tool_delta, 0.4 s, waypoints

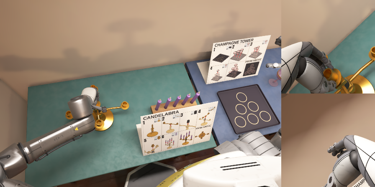R 596 565 495, -86 12 49, 44 -30 85, 104, tips 9 -10 133, 25 112 135, 7 113 135, -11 113 131. L -169 868 378, 0 100 -1, 3 -1 -100, 25, tips 15 -29 134, 26 -70 136, 6 -71 136, -11 -45 61. Base. Camera 1123, 6 89 45, 100 -7 0

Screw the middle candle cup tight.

R499501500500500500500 L501498500501500395496t501496500i500497500m501502500r500502510 B500500500
